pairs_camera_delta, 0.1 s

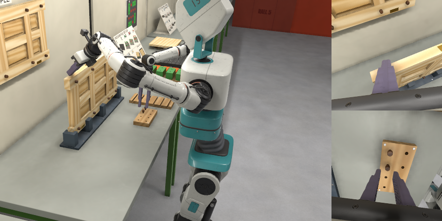R -129 -29 1982, -12 97 20, 97 16 -20, 32. L -434 -174 1574, -67 43 60, 48 -37 80, 0. Base. Camera 939, 6 -89 -45

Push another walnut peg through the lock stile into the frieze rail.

R: position x=-1 y=+0 z=-1 rotation rx=+0.1 ry=+0.2 rz=+0.2 | L: position x=-1 y=+6 z=+2 rotation rx=-0.4 ry=+0.1 rz=-0.6 | base forward=+0 left=+0 turn_left=+0.0
